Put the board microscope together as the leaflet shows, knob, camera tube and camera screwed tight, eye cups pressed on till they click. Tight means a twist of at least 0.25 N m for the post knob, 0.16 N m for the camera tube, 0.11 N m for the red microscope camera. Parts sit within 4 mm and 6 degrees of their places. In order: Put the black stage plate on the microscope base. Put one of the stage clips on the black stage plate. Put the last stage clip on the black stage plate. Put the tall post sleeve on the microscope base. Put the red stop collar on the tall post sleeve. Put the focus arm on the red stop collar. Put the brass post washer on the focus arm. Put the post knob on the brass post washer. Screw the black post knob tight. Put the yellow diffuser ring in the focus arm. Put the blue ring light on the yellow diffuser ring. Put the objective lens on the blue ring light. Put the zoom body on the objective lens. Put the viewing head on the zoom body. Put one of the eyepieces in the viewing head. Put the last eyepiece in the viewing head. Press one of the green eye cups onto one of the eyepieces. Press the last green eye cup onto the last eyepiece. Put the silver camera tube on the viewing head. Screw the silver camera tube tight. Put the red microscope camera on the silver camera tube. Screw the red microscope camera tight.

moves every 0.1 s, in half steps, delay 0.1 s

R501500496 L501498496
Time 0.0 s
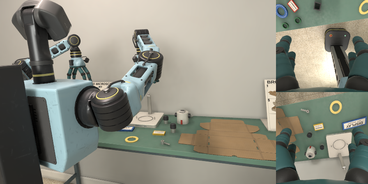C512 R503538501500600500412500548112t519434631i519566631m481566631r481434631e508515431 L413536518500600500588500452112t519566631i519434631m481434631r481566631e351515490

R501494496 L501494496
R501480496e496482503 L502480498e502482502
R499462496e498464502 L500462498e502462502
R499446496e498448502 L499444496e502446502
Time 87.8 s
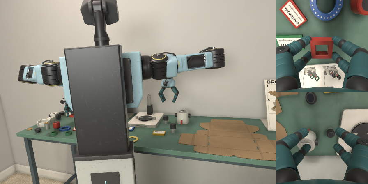C512 R540577542500600500406500534050t519467631i519533631m481533631r481468631e587516481 L376600576500600500411500545037t519526630i519473631m481473631r481526631e348521509

L580454424
L582458422e490480484
L582460420
L584460420
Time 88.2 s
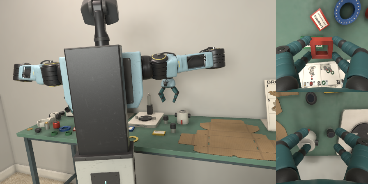C512 R540577542500600500406500534050t519467631i519533631m481533631r481468631e587516481 L390592564499600501411499545037t519526630i519473631m481473631r481526631e345518504

L584460418
L582460420
L580462422
L568466434
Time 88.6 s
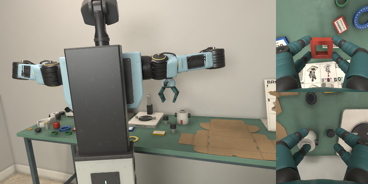C512 R540577542500600500406500534050t519467631i519533631m481533631r481468631e587516481 L403586552499600501411499545037t519526630i519473631m481473631r481526631e345515504

L552474448
L530484468
hold
hold
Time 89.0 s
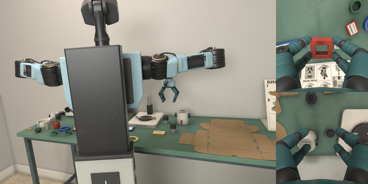C512 R540577542500600500406500534050t519467631i519533631m481533631r481468631e587516481 L414580540499600501411499545037t519526630i519473631m481473631r481526631e347513506

hold
L500500498
hold
B501502494
B502504483
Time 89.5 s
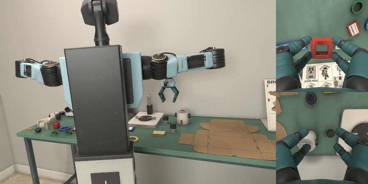C512 R540577542500600500406500534050t519467631i519533631m481533631r481468631e587516481 L415580540500600500411500545037t519526630i519473631m481473631r481526631e347513507

B504507470
B506511458
B508514447
B509515439
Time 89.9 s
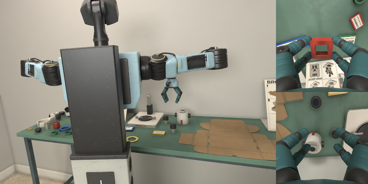C512 R545577537500600500409500541050t519467631i519533631m481533631r481468631e586516473 L420580545500600500415500553037t519526630i519473631m481473631r481526631e349513518

B510516432
B511518427
B511519424
B511519423
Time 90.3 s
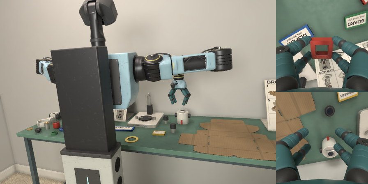C512 R554577523500600500419500559050t519467631i519533631m481533631r481468631e581516452 L433580556500600500427500568037t519526630i519473631m481473631r481526631e358513543

B511518425
B511518428
B510516434
B508514441
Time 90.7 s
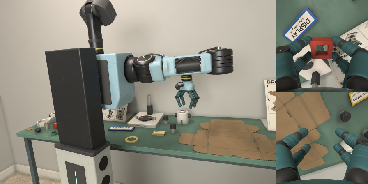C512 R560577505500600500434500575050t519467631i519533631m481533631r481468631e571516430 L450580565500600500444500583037t519526630i519473631m481473631r481526631e374513569

B507512451
B506510461
B504507473
B502504485
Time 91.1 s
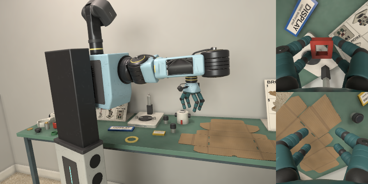C512 R563577493500600500447500585050t519467631i519533631m481533631r481468631e562516416 L463580568500600500458500591037t519526630i519473631m481473631r481526631e389513584

hold
hold
hold
hold
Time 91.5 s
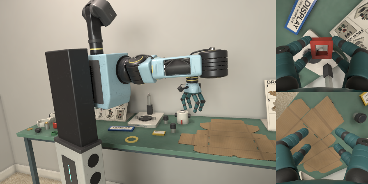C512 R563577491500600500449500586050t519467631i519533631m481533631r481468631e560516414 L465580569500600500460500592037t519526630i519473631m481473631r481526631e391513586

hold
L521494513500488500500
L544486528500476500500
L571478545500464500500
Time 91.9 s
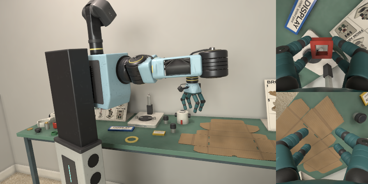C512 R563577491500600500449500586050t519467631i519533631m481533631r481468631e560516414 L466580569500600500459500591037t519526630i519473631m481473631r481526631e392513586

L587474555500456500500
L597472560502452499500
L601472562500450497500e595486499
L601472562500450497500e596486493
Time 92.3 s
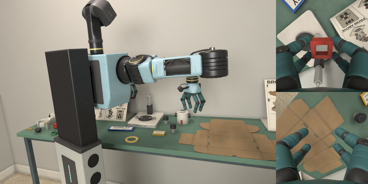C512 R563577491500600500449500586050t519467631i519533631m481533631r481468631e560516414 L480576578499600499437500578037t519526630i519473631m481473631r481526631e405512588

L599470563502450499500e596490488
L599470563502450499500e598496481
L597472560502450499500e602496473
L580476550503458497500
